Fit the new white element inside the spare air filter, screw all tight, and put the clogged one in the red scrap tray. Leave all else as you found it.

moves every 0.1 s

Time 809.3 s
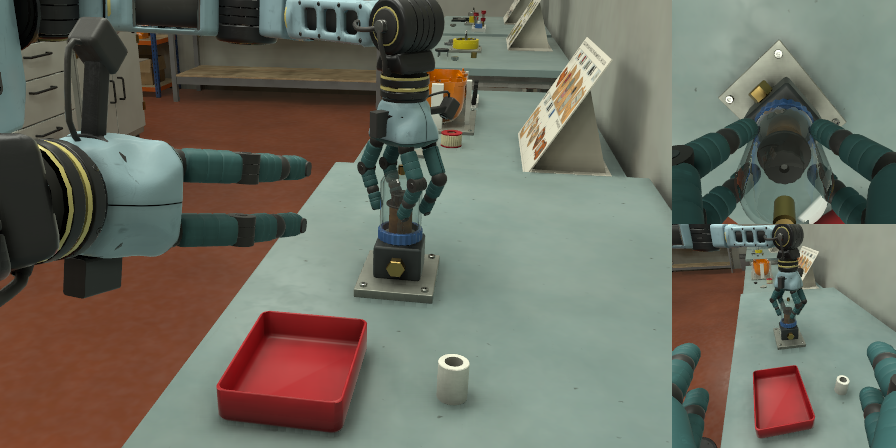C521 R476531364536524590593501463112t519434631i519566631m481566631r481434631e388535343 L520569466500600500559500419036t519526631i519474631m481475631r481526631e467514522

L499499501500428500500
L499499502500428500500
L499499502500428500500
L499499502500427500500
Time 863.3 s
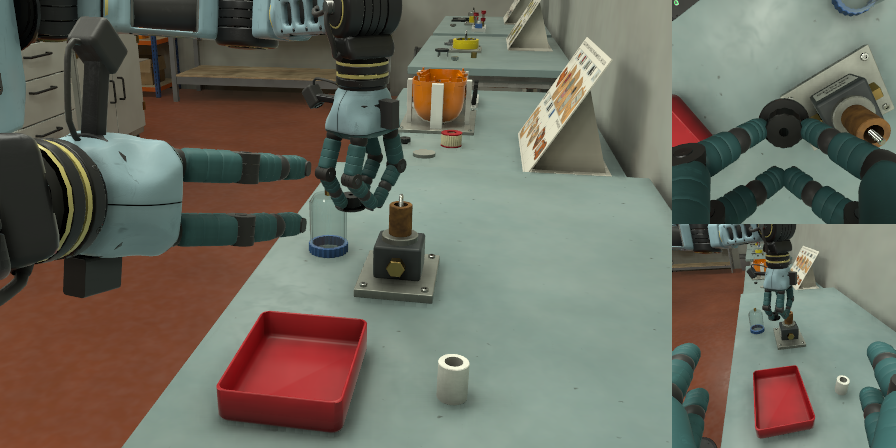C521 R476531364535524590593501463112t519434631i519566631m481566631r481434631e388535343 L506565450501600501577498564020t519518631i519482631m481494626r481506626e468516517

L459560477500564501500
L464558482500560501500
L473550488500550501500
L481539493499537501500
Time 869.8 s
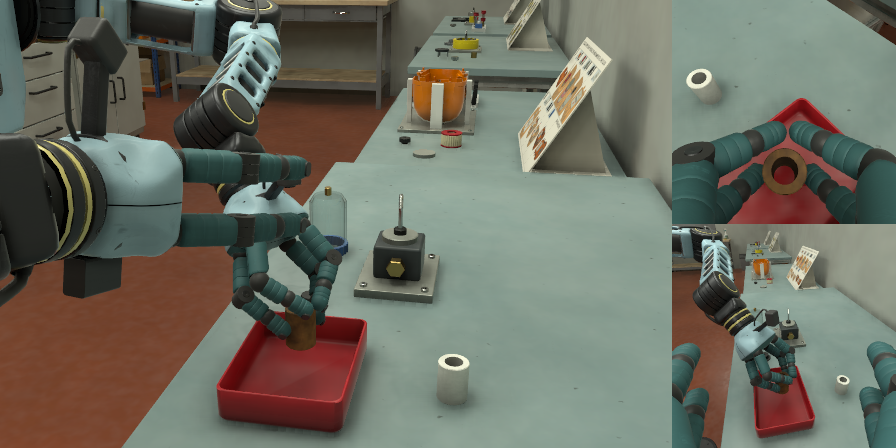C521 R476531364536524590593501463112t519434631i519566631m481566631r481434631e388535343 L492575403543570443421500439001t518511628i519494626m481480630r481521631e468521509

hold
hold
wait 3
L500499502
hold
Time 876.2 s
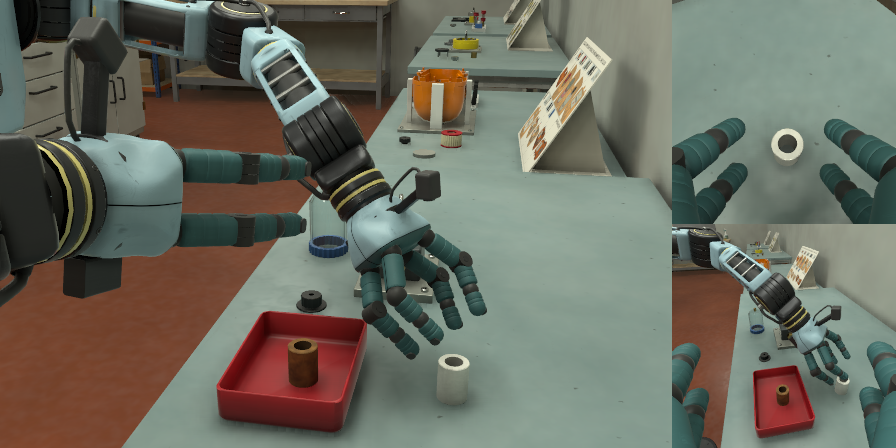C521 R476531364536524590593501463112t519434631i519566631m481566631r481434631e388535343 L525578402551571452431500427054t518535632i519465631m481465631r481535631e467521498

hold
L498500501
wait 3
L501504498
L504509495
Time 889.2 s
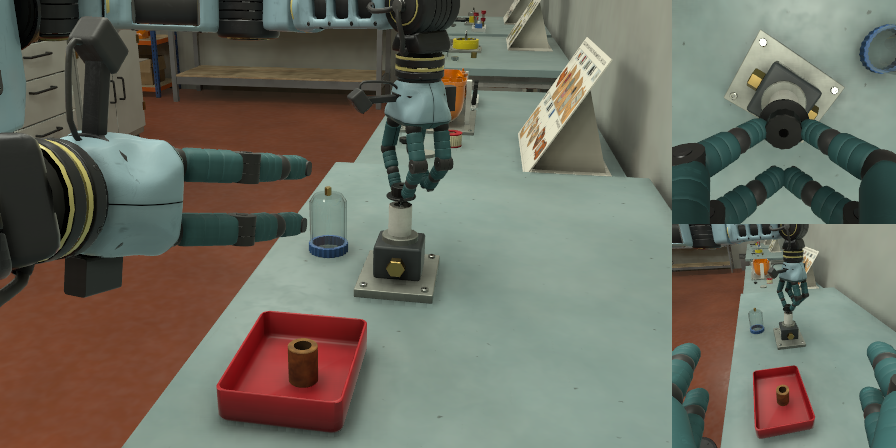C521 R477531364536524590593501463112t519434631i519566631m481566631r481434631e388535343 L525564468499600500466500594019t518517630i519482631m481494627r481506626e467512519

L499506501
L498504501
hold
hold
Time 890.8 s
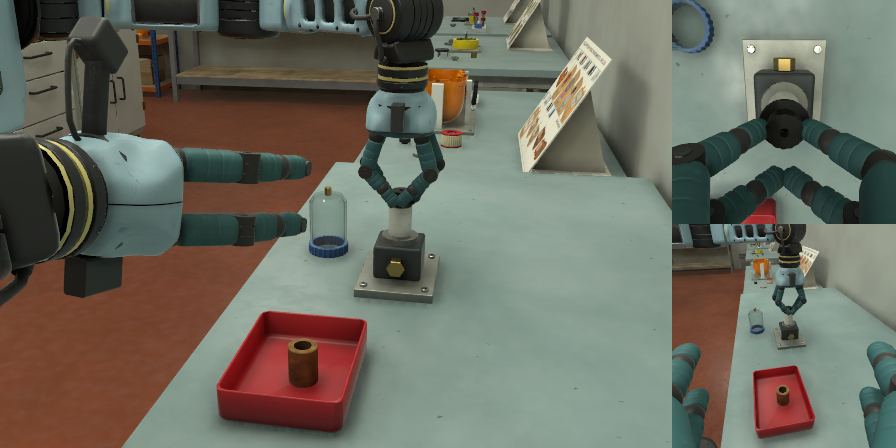C521 R476531364536524590593501463112t519434631i519566631m481566631r481434631e388535343 L519565462500600500595500468019t519518630i519482631m481494627r481506626e468512518

L488500506500571501500
L490500508500571501500
L492500510500570501500
L494500511500570501500
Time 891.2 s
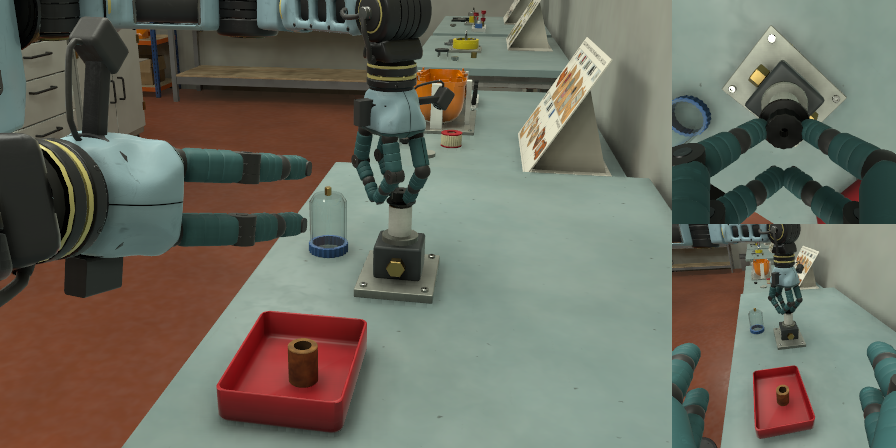C521 R476531364536524590593501463112t519434631i519566631m481566631r481434631e388535343 L516565464500600501539501408019t519518630i519482631m481494627r481506626e467512522

L496500512500570501500
L499500512500571501500
L501501512499571500500
L503501511499571500500
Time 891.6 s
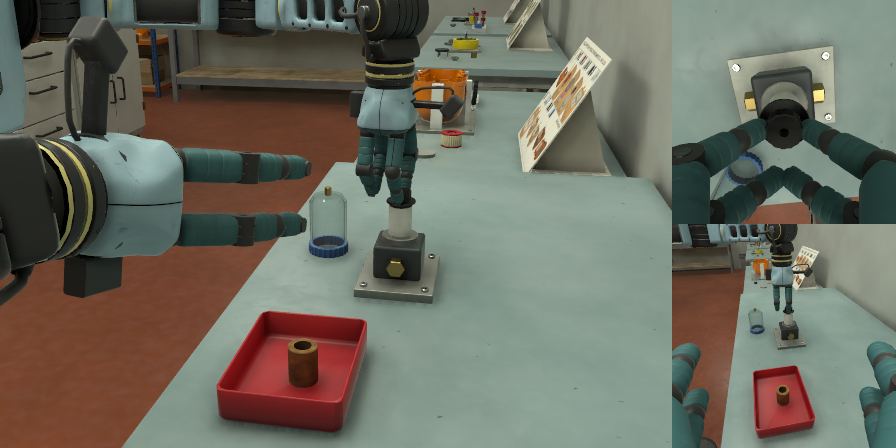C521 R476531364536524590593501463112t519434631i519566631m481566631r481434631e388535343 L516565468500600500456500410019t519518630i519482631m481494627r481506626e466512526

L505501510500571500500
L507500508501571501500
L509500506501571501500
L510501504500570501500
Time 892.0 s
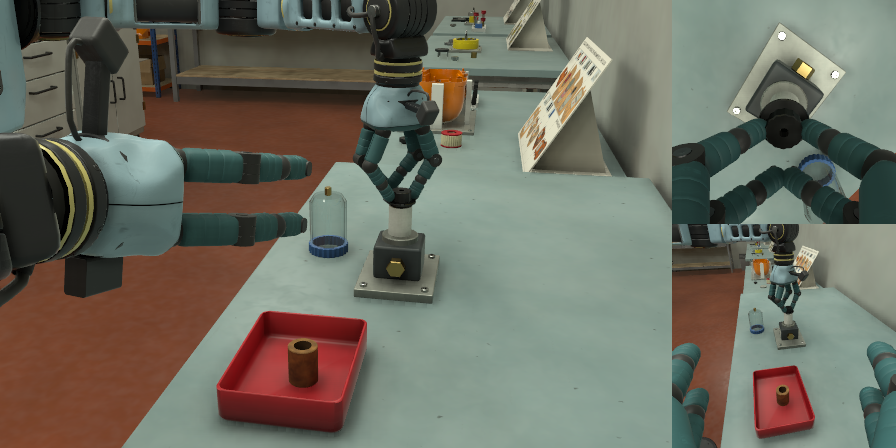C521 R477531364536524590593501463112t519434631i519566631m481566631r481434631e388535343 L519565471500600500403500474019t519518630i519482631m481494627r481506626e466512526

L510501501500570500500
L509501499500567500500
L506501498500547500500
L502501499500525500500
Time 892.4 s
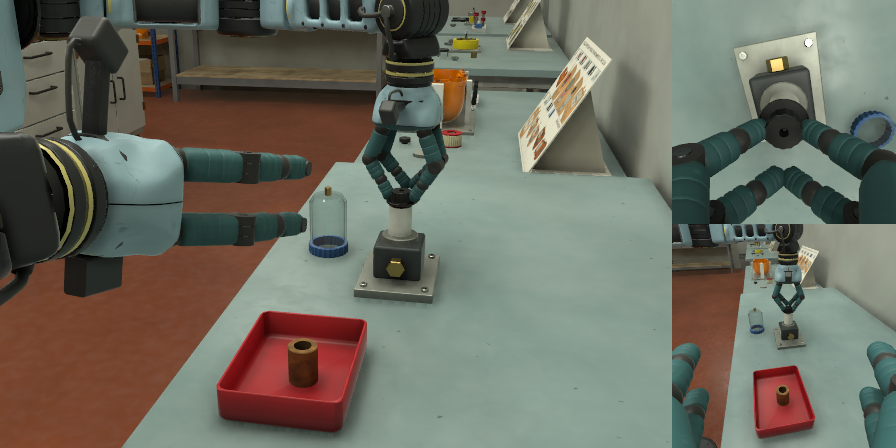C521 R477531364536524590593501463112t519434631i519566631m481566631r481434631e388535343 L522565470500600500409500543019t519518630i519482631m481494627r481506626e466512524

hold
hold
hold
L499499501500500500500
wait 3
L498500500500499500500t500489496i500519493m500506497r500494497
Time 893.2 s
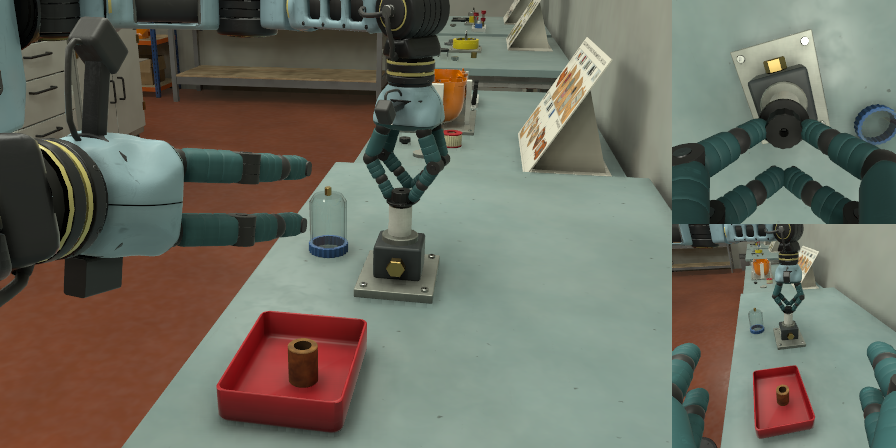C521 R476531364536524590593501463112t519434631i519566631m481566631r481434631e388535343 L523565470500600500411500546019t519517630i519482631m481494627r481506626e466512524

L498501500501498500500t500495499i500508498m500502499r500497499
Lt500501500i500499500m500499500r500501500
L498501501501495500500t500503500i500497500m500497500r500503500
L495501502500476500500t500505500i500495500m500496500r500505500
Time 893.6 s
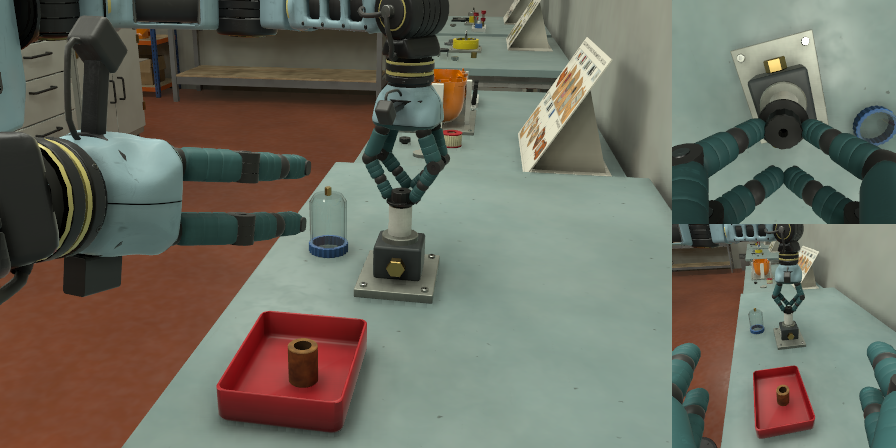C521 R476531364536524590593501463112t519434631i519566631m481566631r481434631e388535343 L522565470500600500410500544023t519519631i519480631m481492627r481507627e466512523

L491501502500453500500t500509500i500492500m500487502r500513502
L488500502500435500500i500491500m500485503r500515503
L487499500500428500500t500504500i500492500m500486503r500513503
L488499497500426500500i500498500m500491502r500509502
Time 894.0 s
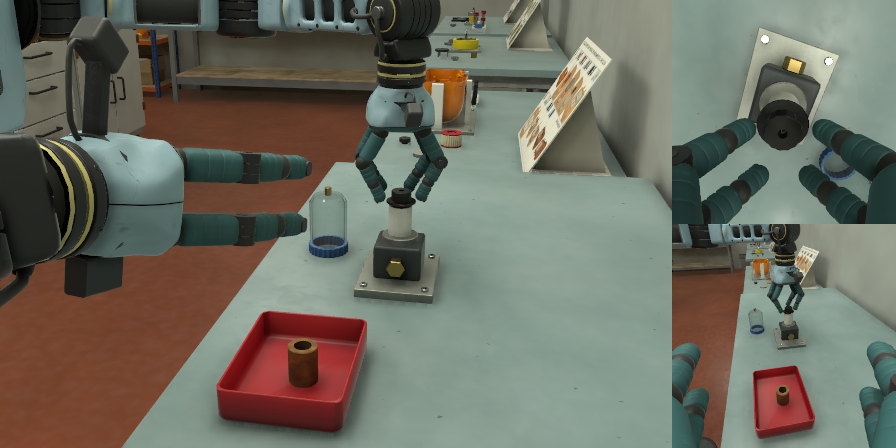C521 R477531364535524590593501463112t519434631i519566631m481566631r481434631e388535343 L519566471500600500402500480040t519527631i519472631m481479629r481521629e466512526

L489499495500426500500i500501500
L490500493500426500500i500503500m500497501r500503501
L492500491500426500500r500502501
L494500489500426499500
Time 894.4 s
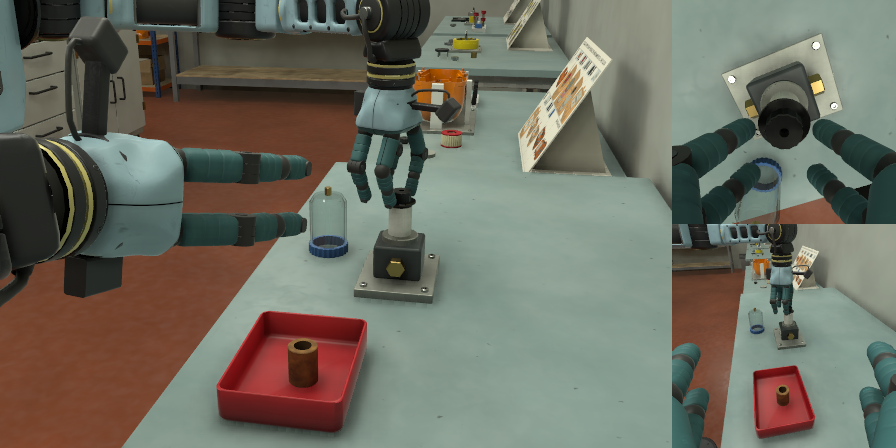C521 R476531364536524590593501463112t519434631i519566631m481566631r481434631e388535343 L516566468500600500454500411038t519527631i519473631m481474631r481526631e466513526

L497499488500426499500
L499499488500426500500
L502499489500426500500e503498487
L505500491500426500500
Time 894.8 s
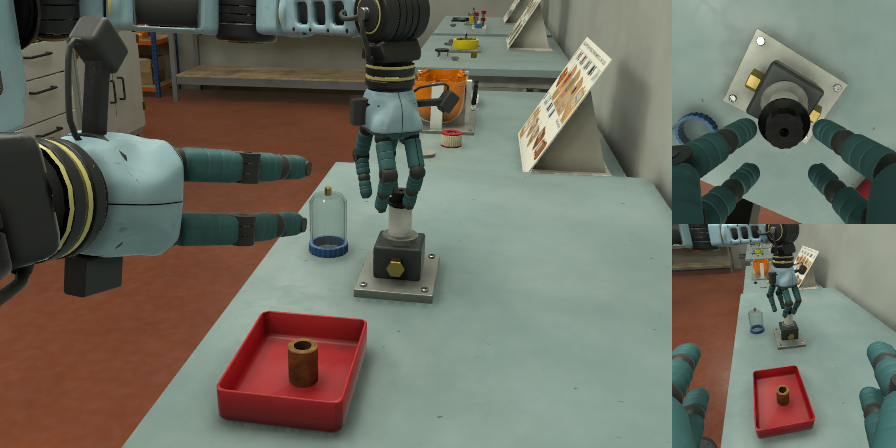C521 R476531364536524590593501463112t519434631i519566631m481566631r481434631e388535343 L516566464500600500541500409038t519527631i519473631m481474631r481526631e466514523

L507499492500426499500
L509499494500426499500
L509499495500426499500
L510500498500426500500
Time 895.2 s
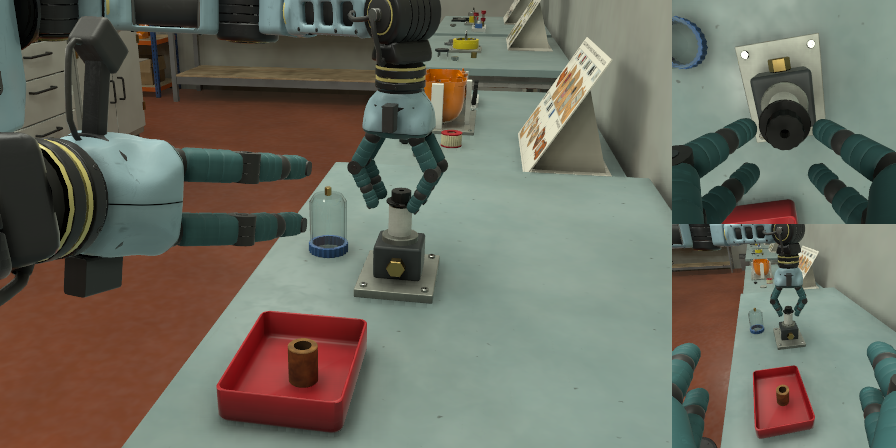C521 R476531364536524590593501463112t519434631i519566631m481566631r481434631e388535343 L519566462500600500597500474038t519527631i519473631m481474631r481526631e467513519

L510500501500427500500
L510500504500427500500
L509499507500426499500
L508499509500426499500
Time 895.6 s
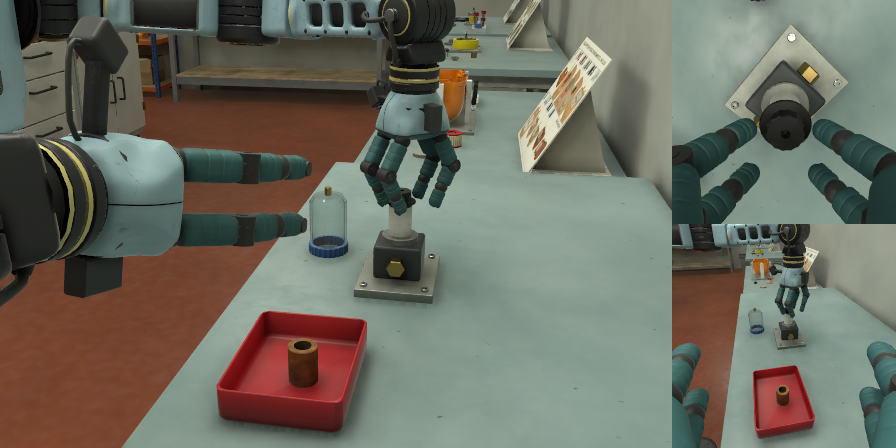C521 R477531364536524590593501463112t519434631i519566631m481566631r481434631e388535343 L523566462499600500581500559038t519527631i519473631m481474631r481526631e468514516

L506499511500426499500
L503500512500426500500
L501500512500430500500
L499499508500451500500
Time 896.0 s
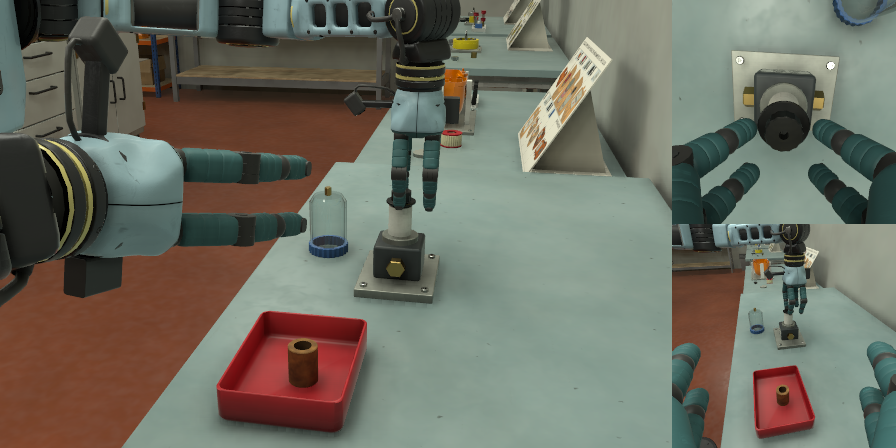C521 R476531364536524590593501463112t519434631i519566631m481566631r481434631e388535343 L525566466500600500506500600038t519527631i519473631m481474631r481526631e468515517

L499499504500475500500
hold
hold
hold
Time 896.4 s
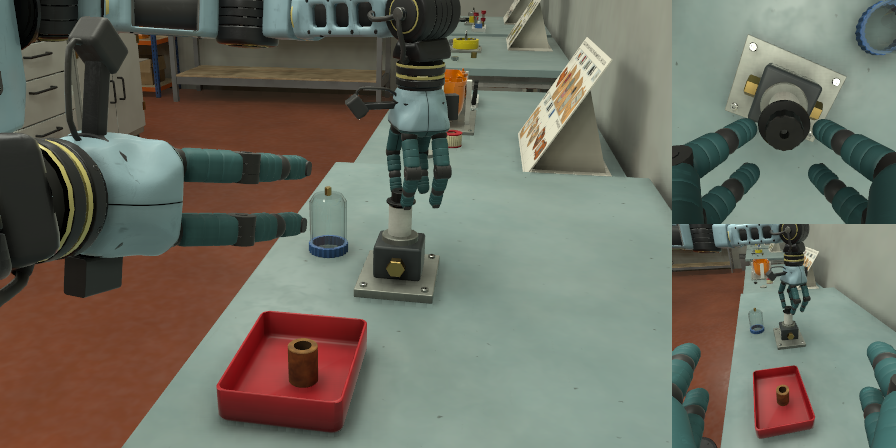C521 R477531364536524590593501463112t519434631i519566631m481566631r481434631e388535343 L525566467500600500484500599038t519527631i519473631m481474631r481526631e467515518

hold
hold
L498499501
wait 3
L498498500t500495500i500505500m500506500r500494500
L499497499500501499500t500489500i500512500m500512500r500488500
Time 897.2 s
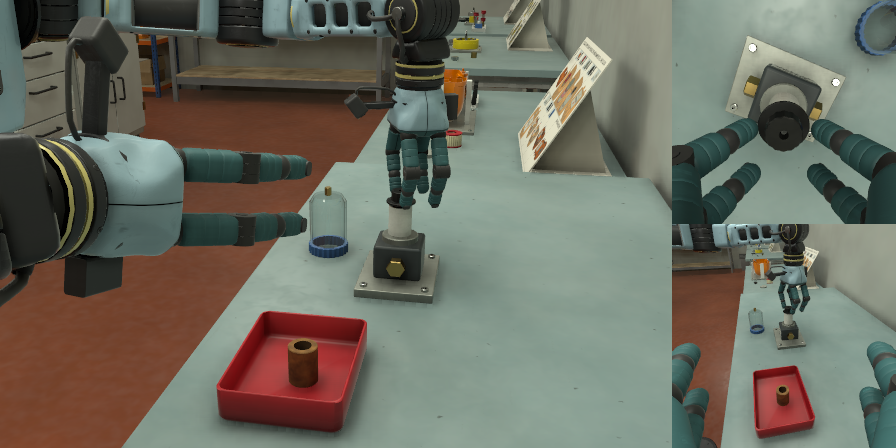C521 R477531364536524590593501463112t519434631i519566631m481566631r481434631e388535343 L525565467500600500484500599033t519525631i519475631m481476631r481524631e467515518

Lt500489500m500512500r500488500
L499499499500505500500t500492500m500504500r500496500
L499499496500524500500t500498499i500504498m500504498r500496498
L498500493500547500500t500493497i500512495m500510495r500490495
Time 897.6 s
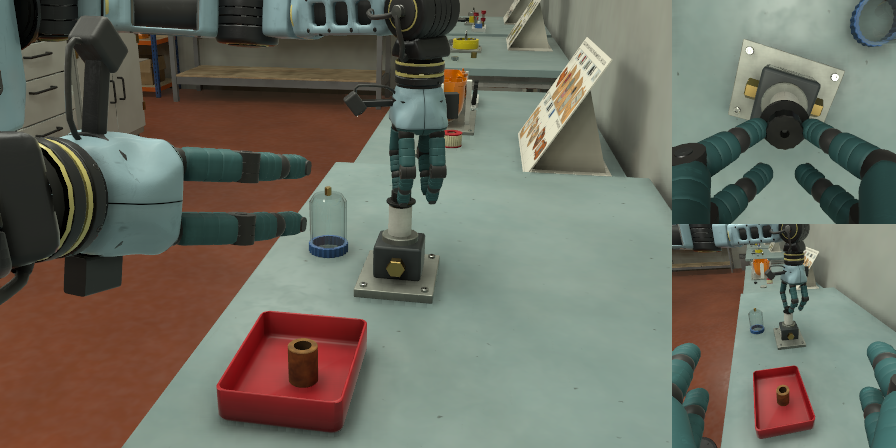C521 R476531364536524590593501463112t519434631i519566631m481566631r481434631e388535343 L525565466500600500500500600022t519519631i519481631m481485630r481515630e468514517

L496500490500565500500t500488495i500520491m500518492r500482492
L494499489500572500500t500488495i500519492m500515493r500485493
L492499490500574500500t500486495i500521491m500511495r500489495
L490499492500574500500i500520492m500509496r500491496
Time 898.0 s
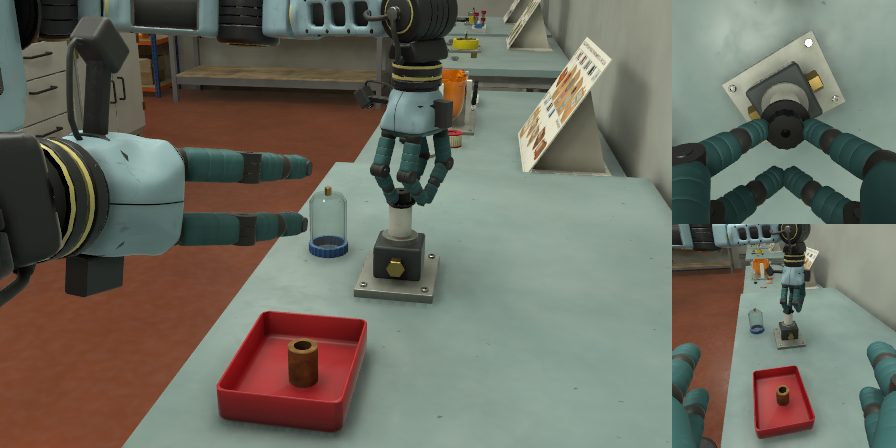C521 R477531364536524590593501463112t519434631i519566631m481566631r481434631e388535343 L523565462500600500575500566020t519519630i519483630m481494626r481506626e468514516

L488499494500574500500
L487499497500574500500
L487499499500574500500
L487499502500574500500
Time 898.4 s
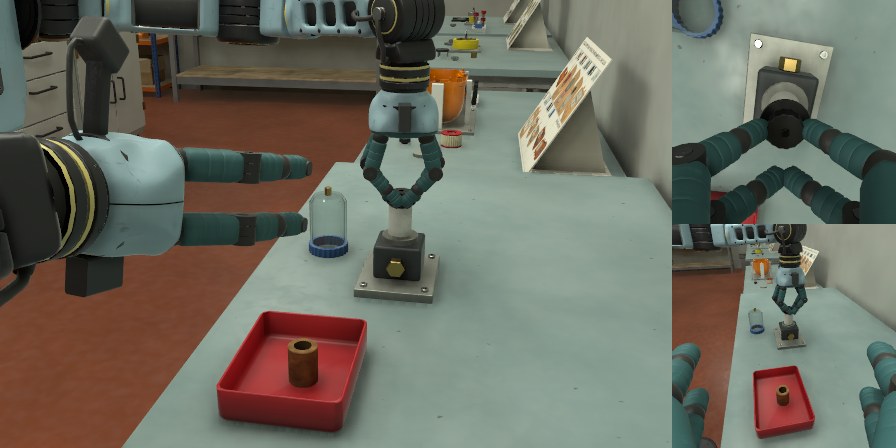C521 R477531364535524590593501463112t519434631i519566631m481566631r481434631e388535343 L519565461500600500598500483019t519518630i519483631m481494627r481506627e467514518

L487499504500573500500
L488499506501574500500
L490499508501574500500
L492499510501574500500
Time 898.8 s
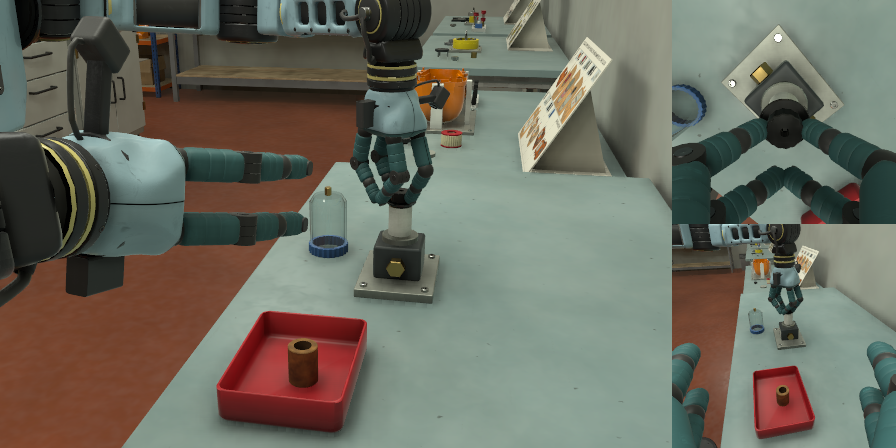C521 R477531364535524590593501463112t519434631i519566631m481566631r481434631e388535343 L516565464501600500549500413019t519518630i519482631m481494627r481506627e467514522

L494499511500574501500
L497499511500574501500e499496506
L500499512500574501500e499496505
L502499511500574500500e499497504
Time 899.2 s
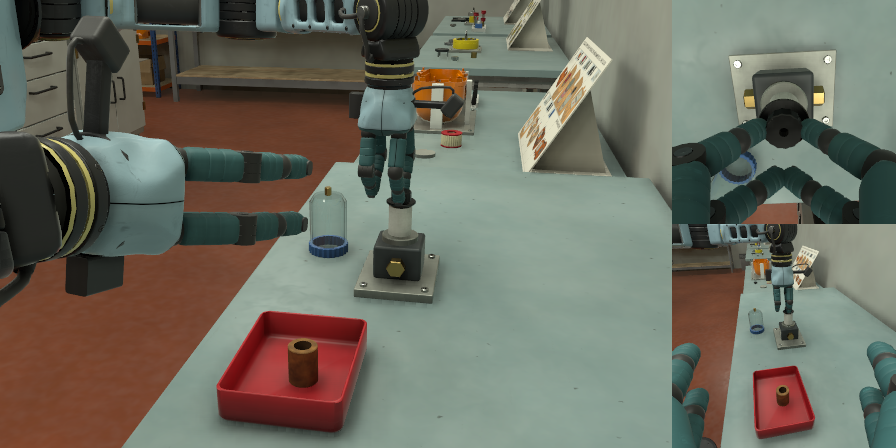C521 R477531364536524590593501463112t519434631i519566631m481566631r481434631e388535343 L516565468500600500463500407019t519518630i519482631m481494627r481506627e466513526

L505499510500574500500e500498501
L507499508500574500500
L508499506500574500500
L509499504500574500500
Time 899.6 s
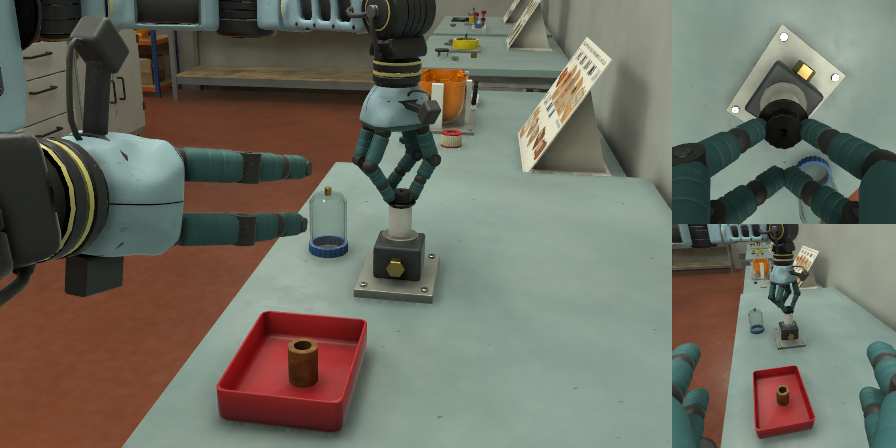C521 R477531364536524590593501463112t519434631i519566631m481566631r481434631e388535343 L519565470500600500404500471019t519517630i519482631m481494627r481506627e466512526

L510499501500574500500
L510499499501570500500
L506499498501549500500t500488496i501522491
L502499499500526500500
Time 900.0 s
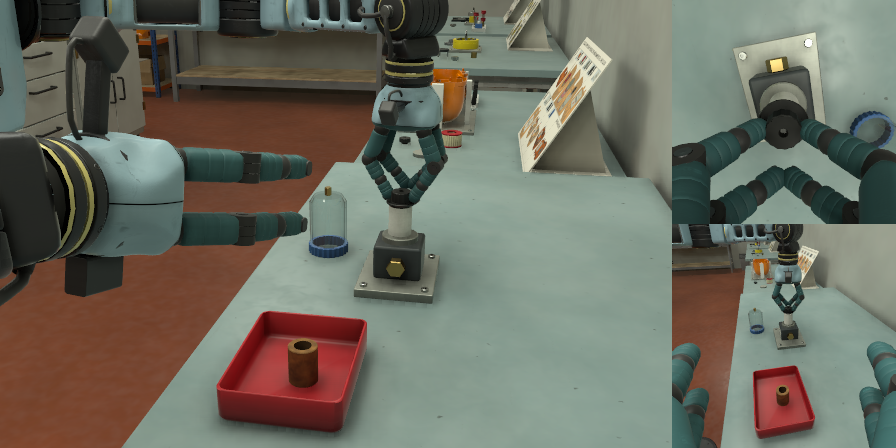C521 R477531364536524590593501463112t519434631i519566631m481566631r481434631e388535343 L522565470500600500409500542019t519517630i519482631m481494627r481506627e466512524

hold
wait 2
Lt500491497i501517493m500507497r500493497
L498499500500498500500t500497499i500506498m500502499r500498499
Lt500501500i500499500m500499500r500501500
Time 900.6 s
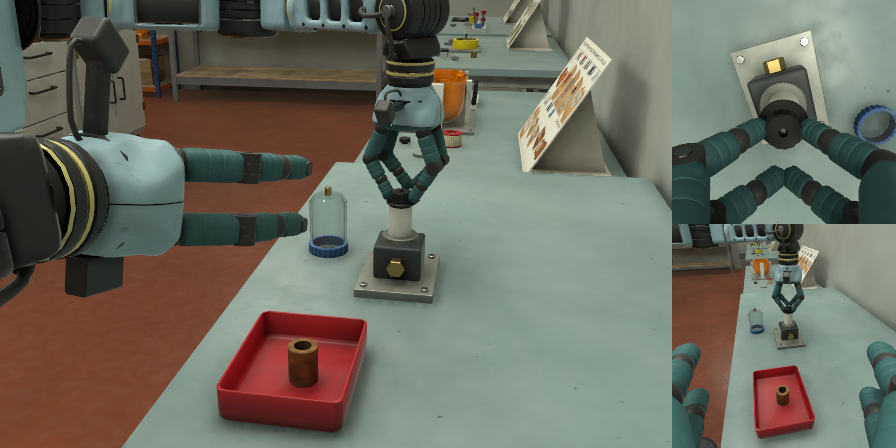C521 R477531364536524590593501463112t519434631i519566631m481566631r481434631e388535343 L522565470500600500411500546020t519518630i519481631m481494627r481506627e466512523

L498499500500494500500t500503500i500497500m500497500r500503500
L495500501500475500500t500505500i500495500m500495500r500505500
L491500502500452499500t500510500i500492499m500486502r500514502
L488500502500435499500t500507500i500494499m500485503r500515503
